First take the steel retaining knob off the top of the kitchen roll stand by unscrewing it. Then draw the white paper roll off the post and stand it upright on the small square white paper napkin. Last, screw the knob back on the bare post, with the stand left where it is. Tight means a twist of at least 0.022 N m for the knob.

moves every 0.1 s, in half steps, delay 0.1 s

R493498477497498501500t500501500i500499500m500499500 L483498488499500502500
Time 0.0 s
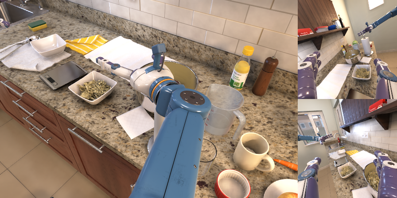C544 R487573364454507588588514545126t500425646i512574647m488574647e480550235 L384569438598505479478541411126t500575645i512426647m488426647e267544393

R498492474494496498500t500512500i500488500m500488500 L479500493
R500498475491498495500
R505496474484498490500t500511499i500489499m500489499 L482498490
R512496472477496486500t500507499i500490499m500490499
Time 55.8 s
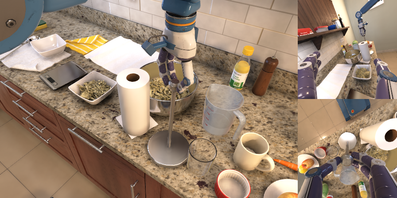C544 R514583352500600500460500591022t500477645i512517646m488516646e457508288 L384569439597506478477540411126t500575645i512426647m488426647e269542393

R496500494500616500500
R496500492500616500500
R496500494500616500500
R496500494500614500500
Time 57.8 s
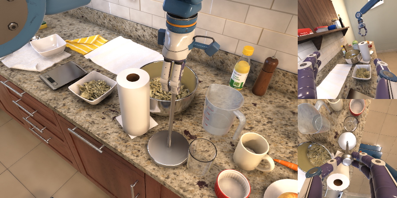C544 R514584352499600500457500410022t500478645i512518647m488517647e458508288 L384569438597506478477540411126t500575645i512426647m488426647e268542393

R497500497500500500500
hold
Rt500509497i500492498m500491497
R498500495500498500500t500503499i500497499m500497499
R498500495500494500500t500499500i500501500m500501500
R497500497500490500500t500497500i500503500m500503500
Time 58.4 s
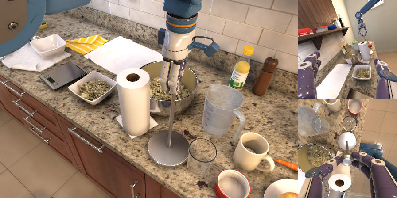C544 R514584352499600500456500410024t500477645i512518647m488517647e458508288 L384569438597506478477540411126t500575645i512426647m488426647e268542393

R499500497500482500500t500495500i500505500m500505500
R499500496500448500500t500493500i500508500m500510500
R498500495502412501500t500497501i500508500m500510500
R498498493502392501500t500500501i500504500m500506500
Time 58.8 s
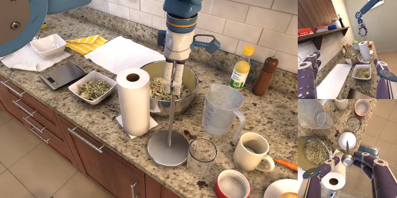C544 R514584352499600500482500402036t500471645i512524647m488524647e458508289 L384569439597506478477540411126t500575645i512426647m488426647e268542393

R498496493500388500500t500502500m500501500
R498498493501388498500
R498498495500386500500i500499500
R498498495500386500500m500499500
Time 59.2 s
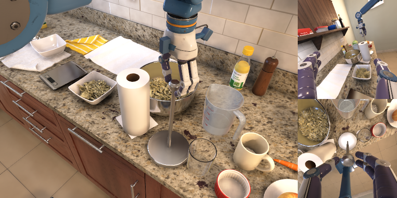C544 R514584352499600500559500419038t500473645i512527647m488528647e458508289 L384569438597506478477540411126t500575645i512426647m488426647e268542393

R498498495500386500500
R498498493502390501500
R496498492500386500500
R496498492500386500500
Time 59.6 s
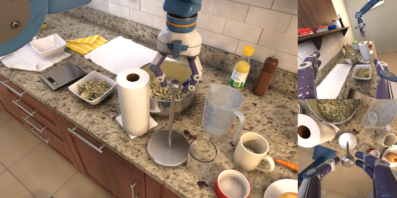C544 R514584352499600500599501488037t500473645i512527647m488527647e458508289 L384569439597506478477540411126t500575645i512426647m488426647e268542393

R498498495500386500500
R498498495500386500500
R498498495500390500500
R498498493500390500500
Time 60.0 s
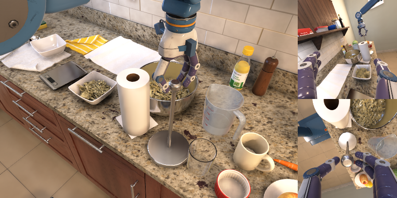C544 R514584352500600499577500564037t500473645i512527647m488527647e457508289 L384569439597506478477540411126t500575645i512426647m488426647e268542393

R498498493500388500500
R498498493500388500500
R498498495500386500500
R498498495500388500500
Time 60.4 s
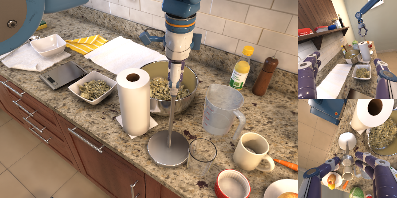C544 R514584352500600500505500600037t500473645i512527647m488527647e457508288 L384569438597506478477540411126t500575645i512426647m488426647e268542393

R498498495500388500500
R498498493500386500500
R498498493500388500500
R498498493500388500500
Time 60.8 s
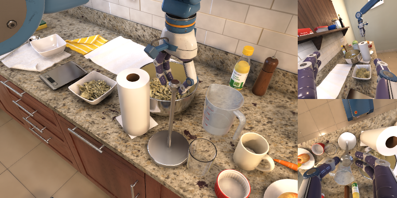C544 R514584352500600500430500572037t500473645i512527647m488527647e457508288 L384569439597506478477540411126t500575645i512426647m488426647e268542393

R498498495500390500500
R498498495500390500500
R498498493500386500500
R498498493500386500500
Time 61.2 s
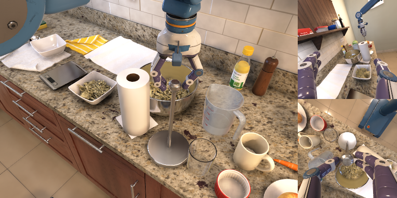C544 R514584352500600501400500499037t500473645i512527647m488527647e457508288 L384569439597506478477540411126t500575645i512426647m488426647e268542393

R498498493500396500500
R498498495500434500500
R498498495501472498500
hold
